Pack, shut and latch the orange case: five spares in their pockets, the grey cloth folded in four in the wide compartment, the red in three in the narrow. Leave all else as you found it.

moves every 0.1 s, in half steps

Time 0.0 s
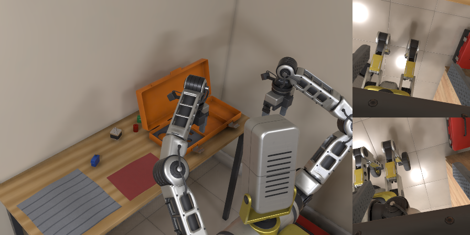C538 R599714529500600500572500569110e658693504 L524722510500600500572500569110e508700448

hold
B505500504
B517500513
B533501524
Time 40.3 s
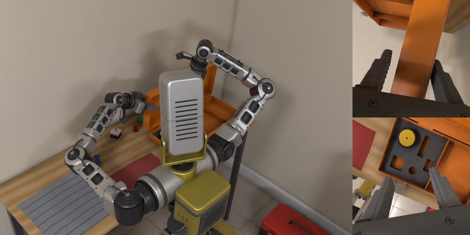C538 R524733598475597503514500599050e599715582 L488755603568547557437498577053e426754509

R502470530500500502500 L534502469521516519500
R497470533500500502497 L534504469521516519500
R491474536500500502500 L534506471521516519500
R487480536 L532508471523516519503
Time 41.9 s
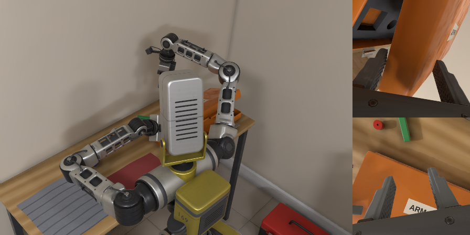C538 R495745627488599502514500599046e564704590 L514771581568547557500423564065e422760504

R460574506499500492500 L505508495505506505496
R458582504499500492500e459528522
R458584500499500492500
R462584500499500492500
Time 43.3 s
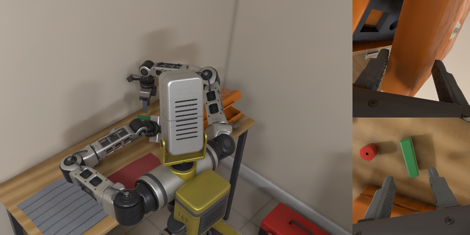C538 R480779626499600500513500599048e546715597 L514772580568547556502423563061e422760504

R498522500500500498495e497516507
R496536501
R494546501
R494550501500498500500
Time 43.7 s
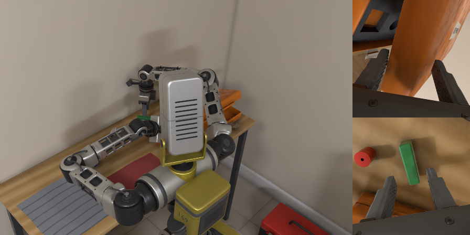C538 R479785626500600500513500599043e544719599 L514772580568547556502423563061e422760504

R494550501500498500497e491526509
R494540501
R496528501
R498512500
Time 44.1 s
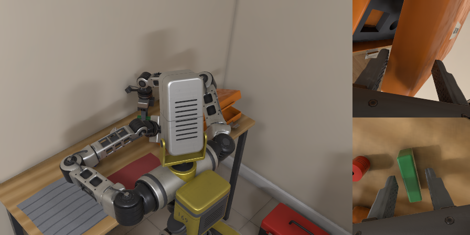C538 R478795627500600500512500599040e543723600 L514772580568547556502423563061e422760504

R500504500
hold
hold
R500500500500500498495
hold
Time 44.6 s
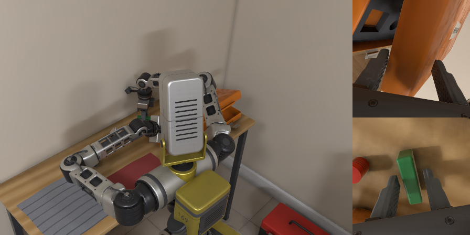C538 R478795627501600500512500599035e542723600 L514772580568547556502423563061e422760504

R500500500500500500495
hold
R500500500500500500495
hold
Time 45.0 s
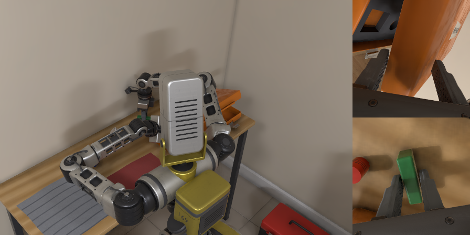C538 R478795627500600500512500599025e542723600 L514772580568547556502423563061e422760504

R500500500500500500495
hold
R500500500500500500495
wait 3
R500500500500500500495
hold
hold
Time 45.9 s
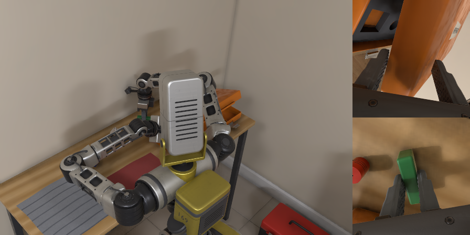C538 R478795627500600500512500599018e542723600 L514772580568547556502423563061e422760504

R502488500500500500504 L498500500502498500500
R502474502 L496500503
R504460501
R504450499
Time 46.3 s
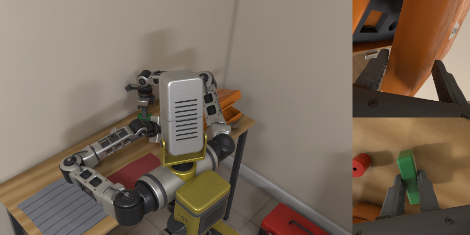C538 R478790627500600500513500599018e543721599 L514772580568547557501422563061e422760504

R506444499
R506440499
R510436500
R514432500500502502500
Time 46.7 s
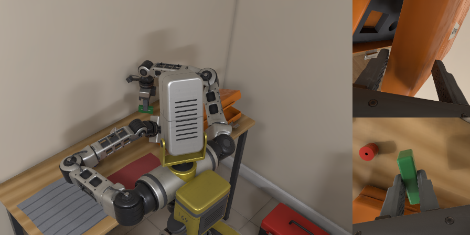C538 R480778627500600500512500599018e545716597 L514772580568547557501422563061e422760504

R522426501501504504500
R528420500501506506500 L500498500500500498500
R534414499501506508500 L496494503497498496500
R538414498501506508500 L493486507493494493500
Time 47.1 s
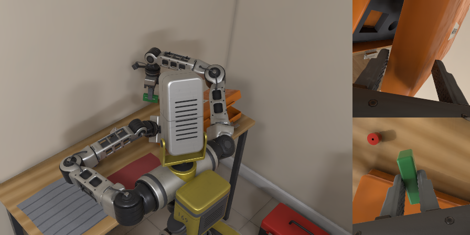C538 R486760627496600501516500599018e553710595 L513771581568546557500423563061e422760504

R542416498501508510500 L488480512486490488500
R544420495501510510500 L484476515482488485503
R544428493501508510500e547490491 L481472519479486483500
R543438491501508508500 L477470522477484481493
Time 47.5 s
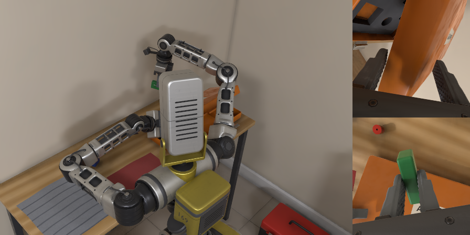C538 R495743625488599503522500598018e564706592 L510766583568547557487432572065e422759504

R547446487503510508500 L475472524477484479500
R548450481503510510500 L475474524477484479500
R551454478501510510500 L473476524477484481500
R555456476501510510500 L473478524477484481497
